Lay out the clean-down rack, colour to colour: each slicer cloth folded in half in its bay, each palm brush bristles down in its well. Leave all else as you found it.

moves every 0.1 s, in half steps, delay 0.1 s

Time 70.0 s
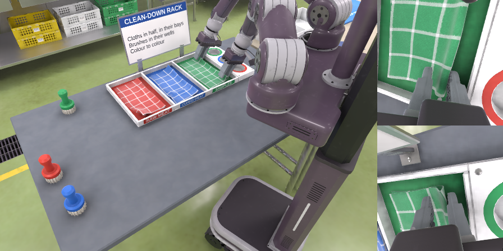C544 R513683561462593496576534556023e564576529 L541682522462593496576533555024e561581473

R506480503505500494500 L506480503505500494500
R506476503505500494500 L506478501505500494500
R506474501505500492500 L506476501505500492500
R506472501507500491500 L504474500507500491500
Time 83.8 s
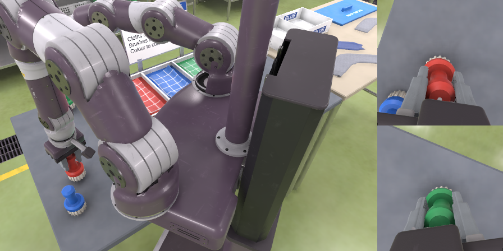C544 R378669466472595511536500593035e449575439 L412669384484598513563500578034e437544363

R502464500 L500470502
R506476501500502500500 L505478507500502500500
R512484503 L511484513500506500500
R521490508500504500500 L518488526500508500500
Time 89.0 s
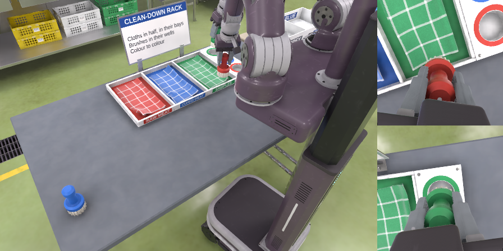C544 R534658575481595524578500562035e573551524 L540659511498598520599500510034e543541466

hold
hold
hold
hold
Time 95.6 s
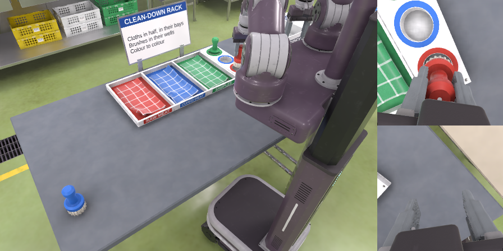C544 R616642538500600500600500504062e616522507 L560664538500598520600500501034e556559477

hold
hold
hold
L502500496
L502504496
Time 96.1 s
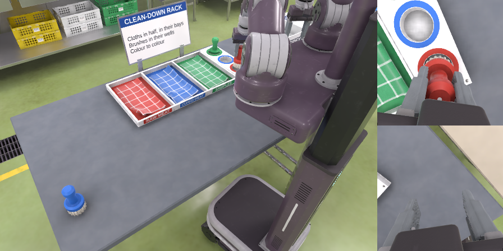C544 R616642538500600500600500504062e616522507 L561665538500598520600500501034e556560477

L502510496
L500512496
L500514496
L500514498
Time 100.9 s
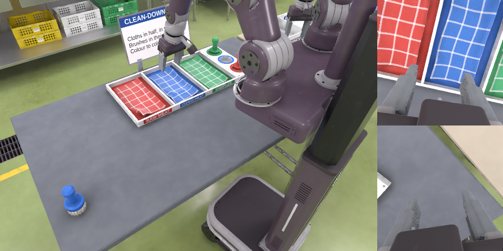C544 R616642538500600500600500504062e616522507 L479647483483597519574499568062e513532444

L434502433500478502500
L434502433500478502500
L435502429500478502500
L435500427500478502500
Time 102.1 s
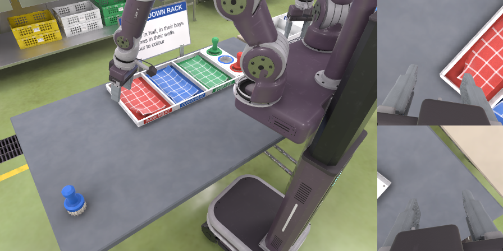C544 R616642538500600500600500504062e616523507 L442647437474596510533499594062e494535420

L464496420498478502500
L470496419500478502500
L474498417500480502500
L478500413500480502500
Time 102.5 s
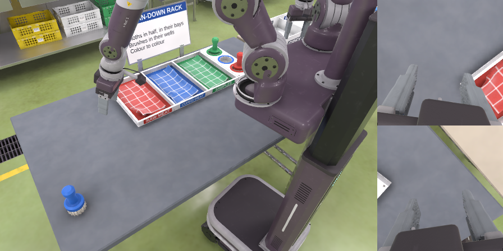C544 R616642538500600500600500504062e616522507 L435647421472596506518499598062e491536411

L481500408498478502500
L483500404498478502500
L486500402500478502500
L486500400500478502500
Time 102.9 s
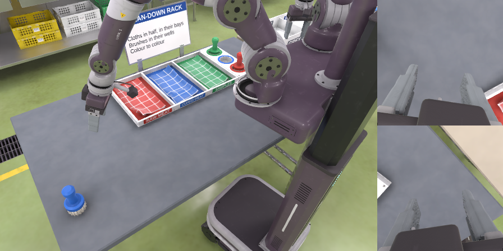C544 R616642538500600500600500504062e616523507 L431647401471596501502499600062e490537401

L484502400498480502500
L482504402498480502500
L481506406498480502500
L485508412498482502500
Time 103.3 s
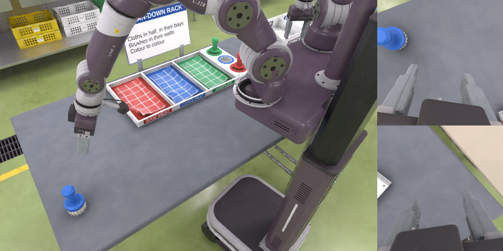C544 R616642538500600500600500504062e616522507 L427648380470595497488500599062e488540391

L488510420498484502500
L490508435500486500500
L489506449500488500500
L490508461498490502500
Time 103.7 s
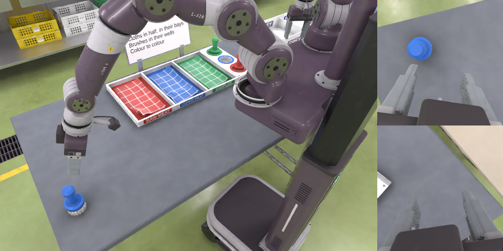C544 R616642537500600500600500504062e616522507 L424650366471595494478499597062e486544383

L493514471498492502500
L494518477500494500500
L492520479500494500500
L492520483
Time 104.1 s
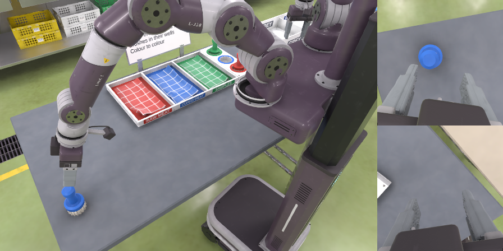C544 R616642538500600500600500504062e616522507 L422655360471595492473500596062e484549380

L493518487498496502500
L497514494500496502500
L498510496
L502504498500498500500
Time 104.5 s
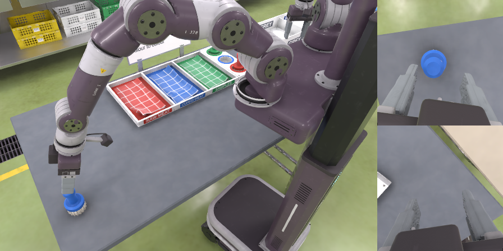C544 R616642538500600500600500504062e616522507 L421658358471595491470500595062e483553379

hold
hold
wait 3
L502496502
hold
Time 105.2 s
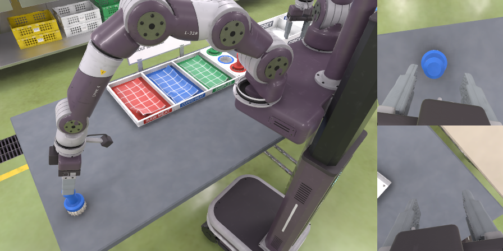C544 R616642538500600500600500504062e616522507 L421659358471595491470500595062e483553379

L504498502
hold
hold
L502500498
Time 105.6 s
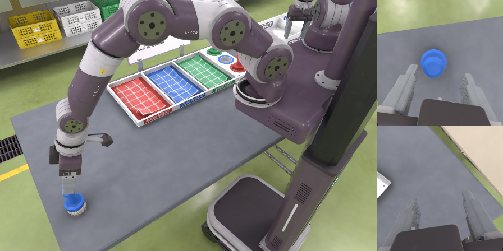C544 R616642538500600500600500504062e616522507 L421658359471595491470500595062e483552380

L503504494
L505508490
L505512488
L503514488
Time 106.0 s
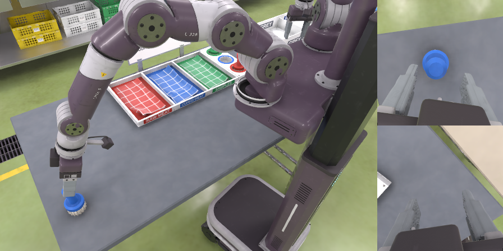C544 R616642538500600500600500504062e616522507 L422661357471595491470500595062e482554378

L501516490
L499518494
L496522498
L494528497
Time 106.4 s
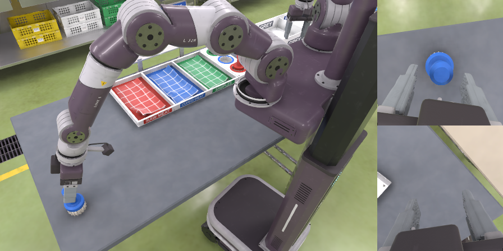C544 R616642537500600500600500504062e616522507 L421665355471595491470500595062e481558377

L492532495
L490530495
L490526499
L492520501
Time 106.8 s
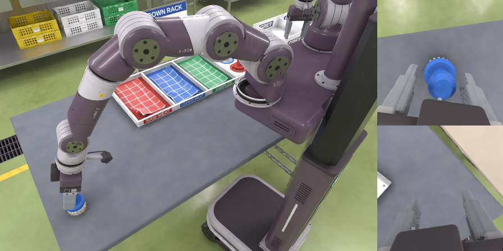C544 R616642537500600500600500504062e616522507 L419672355471595491470500595062e479565376

L496512500
L500504500
L502500500
hold
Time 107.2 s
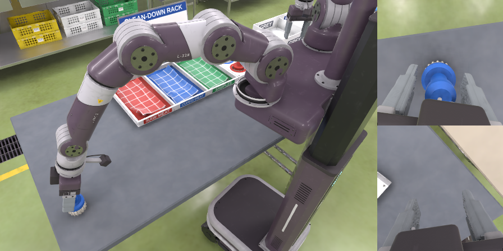C544 R616642537500600500600500504062e616522507 L418674355471595491470500595062e478567376

hold
L502498500500500500494
hold
L502498500500500500494
hold
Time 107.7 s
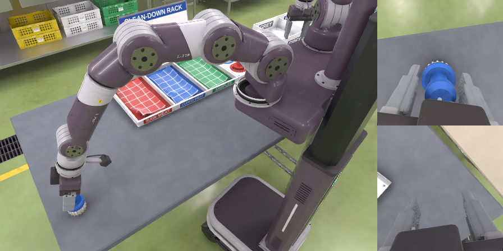C544 R616642537500600500600500504062e616522507 L418674355471595491470500595050e478567376

L502496500500500500494
hold
L502498500500500500494
hold
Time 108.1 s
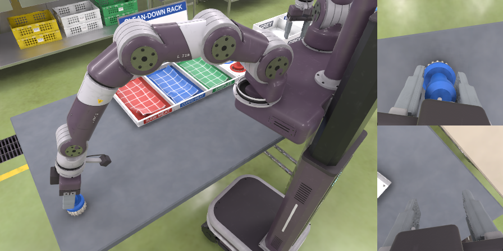C544 R616642537500600500600500504062e616522507 L418674355471595491470500595038e478567376

L502498500500500502494
hold
L502498500500500500494
hold
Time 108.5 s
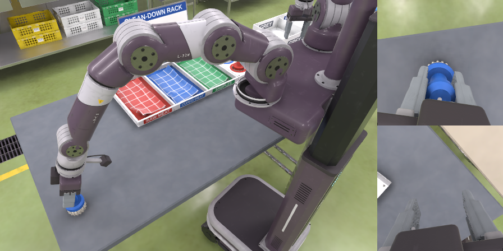C544 R616642538500600500600500504062e616522507 L418674355471595491470500595035e478567376

L502498500500500500494
hold
hold
L502486500
L502472500
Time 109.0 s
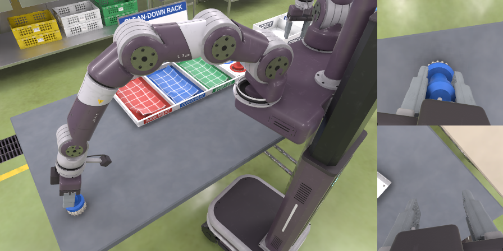C544 R616642537500600500600500504062e616523507 L418673355471595491470500595034e478566376

L502462500
L504458502
L502458502
L502464504
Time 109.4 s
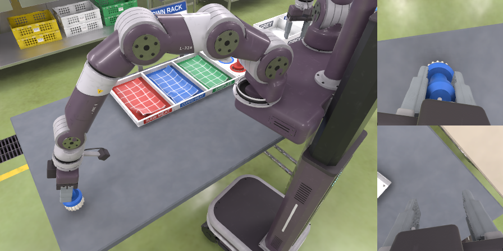C544 R616642538500600500600500504062e616522507 L418665355471595491470500595034e480560377

L503472510500502500500
L504478519500504500500
L507484531500506500500
L510484543500508500500
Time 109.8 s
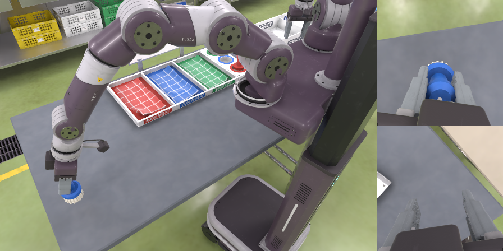C544 R616642537500600500600500504062e616522507 L419661359470595491472500596034e481556379

Re500500498 L513484554500510500500e499470526
L516482558500510500500
L517486568500514500500
L518486578500516498500
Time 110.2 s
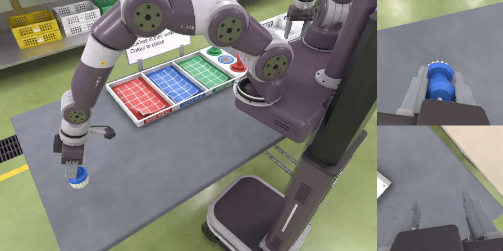C544 R616642537500600500600500504062e616523507 L421658372469595493480500598034e482549386

L518486584500516498500
L517488590502516500500
L517490592502518500500
L519490592502520500500
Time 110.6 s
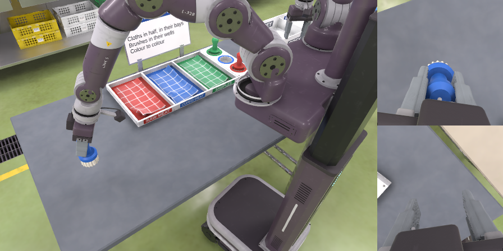C544 R616642538500600500600500504062e616523507 L425656390469595497492501600034e483545396

L521492593500520498500
L519492590500518500500
L519494588502518500500
L520494584502518500500
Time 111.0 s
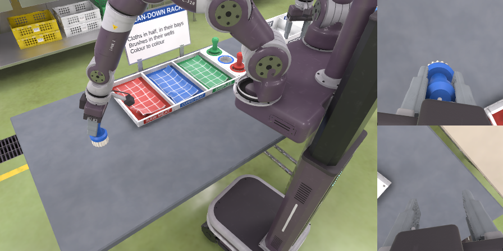C544 R616642538500600500600500504062e616523507 L428655410469595501506501600034e485542407

L520494582502518498500
L522496581500518500500
L526498579500518500500
L532498580502520500500
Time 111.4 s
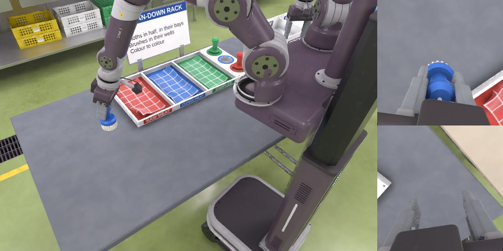C544 R616642538500600500600500504062e616523507 L433654427470595505520501598034e487541416

L536500578502522500500
L541500576500522500500
L542496579500520500500
L544494579502520500500
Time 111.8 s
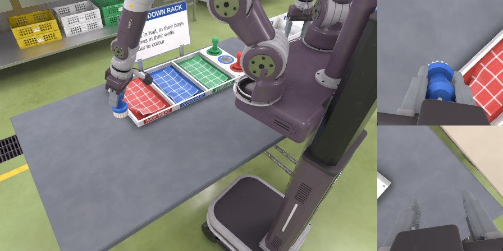C544 R616642538500600500600500504062e616523507 L441654444471595510535501594034e491540425

L545498577502522498500
L545500577500524498500
L547498577500524500500
L551496575502522500500
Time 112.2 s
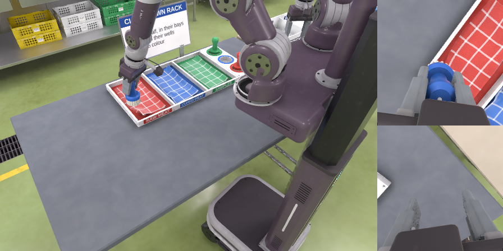C544 R616642538500600500600500504062e616523507 L450654460473595515550501587034e496539434

L555496574502522500500
L555498574500522500500
L553498576500524500500
L553498578500522498500
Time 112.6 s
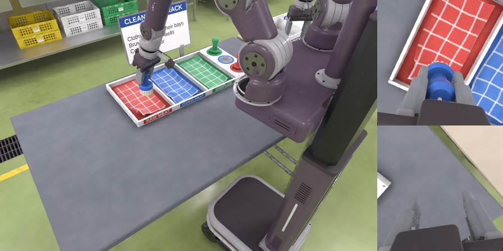C544 R616642538500600500600500504062e616523507 L461654476476595519564501577034e502539442

L557500576502522498500
L559500574502522500500
L559500570502522500500
L560500568500522500500
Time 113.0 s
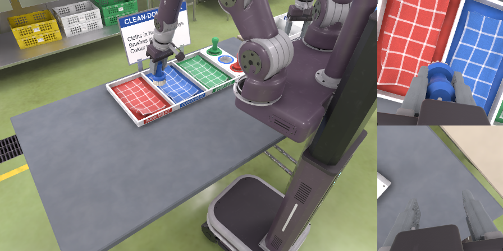C544 R616642538500600500600500504062e616523507 L473654492479595523575501566034e509541451

L564500569500522498500
L567500571502522498500
L571502569502522500500
L572500567502522500500
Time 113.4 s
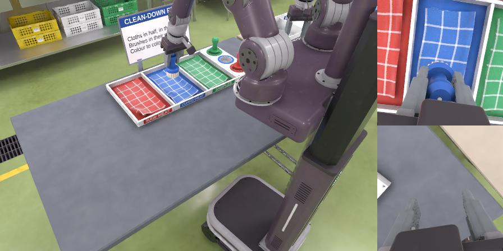C544 R616642538500600500600500504062e616523507 L487655508483595526585501553034e516543458

L574500564500522498500
L574500564500522498500
L572498563502522500500
L570498561502522500500
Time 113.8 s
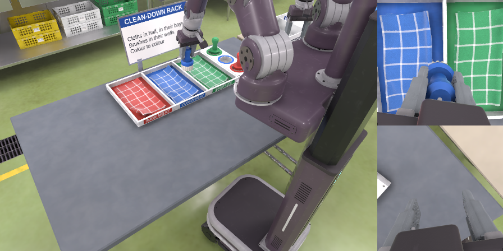C544 R616642538500600500600500504062e616523507 L503655522488595528592501538034e525546465

L571500557502520498500
L571502555502518498500
L567502551502516498500
L561498550502516500500
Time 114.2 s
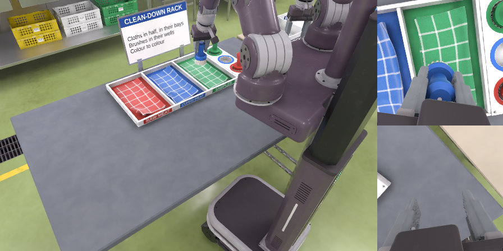C544 R616642538500600500600500504062e616523507 L517656534492595529597500525034e533550471

L558496548500514500500
L556498546500512498500
L556500544502512498500
L558502542502514500500
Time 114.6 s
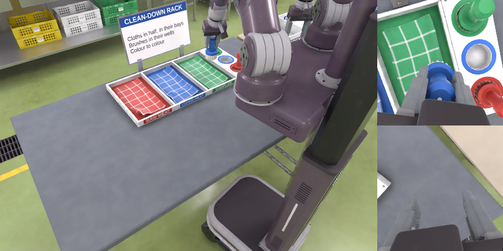C544 R616642538500600500600500504062e616522506 L530656545495595530599500516034e539556475

L556502540502512500500
L553504537502510500500
L547506533502510498500
L540506526500508498500
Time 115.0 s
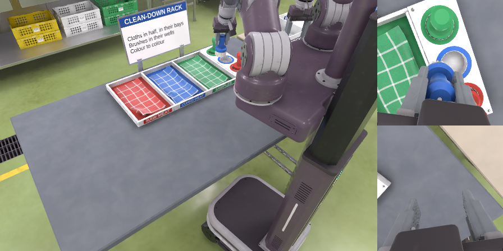C544 R617642538500600500600500504062e616522506 L541658553497595530600500507034e545563478

L530506519500506500500
L521508510
L514510505502502500500
L508512501
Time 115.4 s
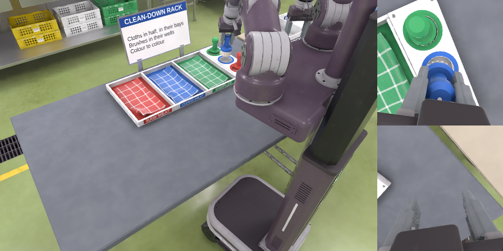C544 R616642538500600500600500504062e616522506 L546660557498595530600500504034e548568480

L504512500
L504512500
L502510500
L502508500
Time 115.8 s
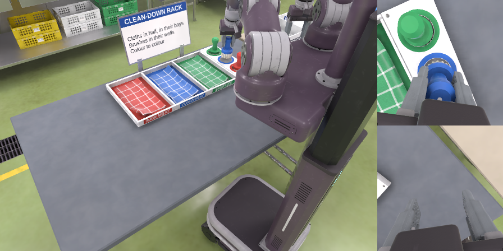C544 R616642538500600500600500504062e616522506 L547663557498595530600500504034e548571481

hold
hold
hold
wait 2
L499498494
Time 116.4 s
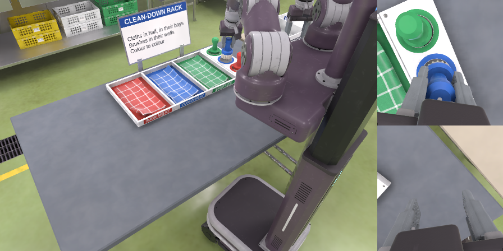C544 R616642538500600500600500504062e616522506 L547664558498595530600500504034e548572481

hold
L499496494
hold
hold
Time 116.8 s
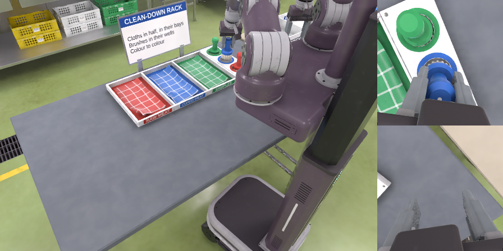C544 R616642538500600500600500504062e616522506 L547664557498595531600500504034e548571481

L500502498
L500508498
L500512498
L500514496
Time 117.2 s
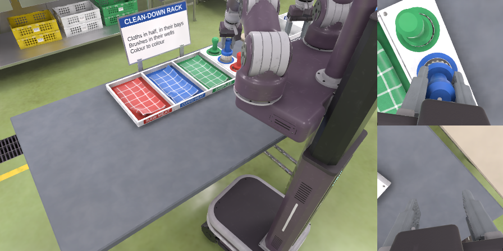C544 R616642538500600500600500504062e616522506 L547665557498595530600500504034e548573481

L500514496
L500514496
L500514498
L500516498
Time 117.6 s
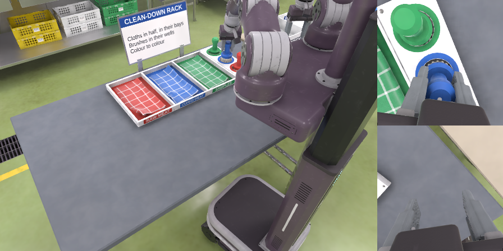C544 R616642538500600500600500504062e616522506 L547669557498595530600500504034e548576482

L500516498
L498516496
L498512496
L498504498
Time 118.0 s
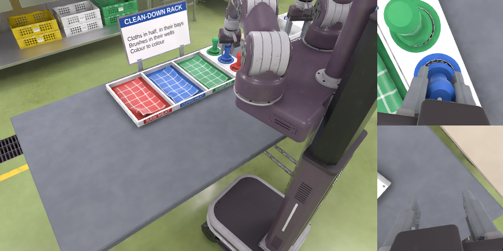C544 R616642538500600500600500504062e616522506 L547673557498595530600500504034e548578482

hold
hold
L500502498500500500528
hold
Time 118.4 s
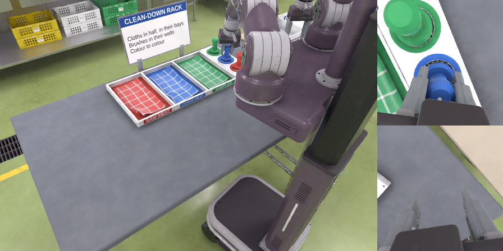C544 R616642538500600500600500504062e616523507 L547673557499595530600500504052e548579482

L500500496
hold
hold
L500496498
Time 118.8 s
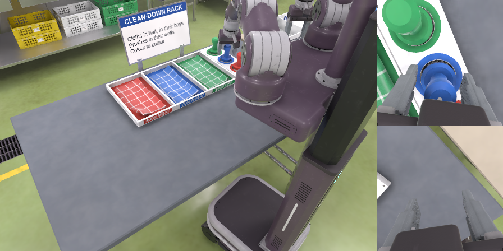C544 R616642538500600500600500504062e616522506 L547673557498595530600500504062e548579482

L498494498
L500488496
L501480494
L501468490
